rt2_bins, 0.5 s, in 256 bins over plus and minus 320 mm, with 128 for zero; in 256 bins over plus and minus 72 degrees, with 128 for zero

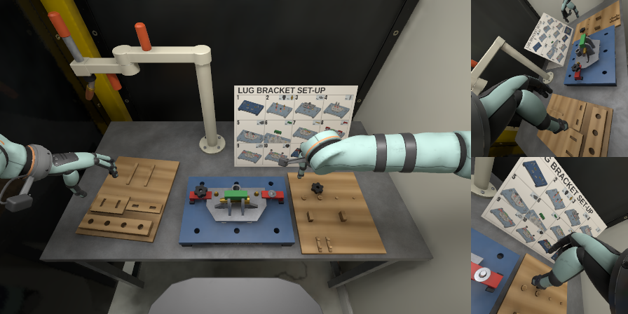R 457 -188 178, 0 0 -100, 98 -22 0, 36, tips 13 6 105, 12 73 106, 5 36 62. L 347 317 262, -1 -1 -100, -77 64 0, 60, tips 13 -3 104, 20 -75 105, 5 -76 105. Base. Head 0 50. Camera 82 1 690, 62 0 -78, 0 -100 0

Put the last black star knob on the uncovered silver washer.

0 132 93 96 128 128 101 142 128 128 128 128 128 128 128 128 128 128 128 128 128 128 128 66 128 128 128 128 128 128 128 128 128 128 128 128 128 128
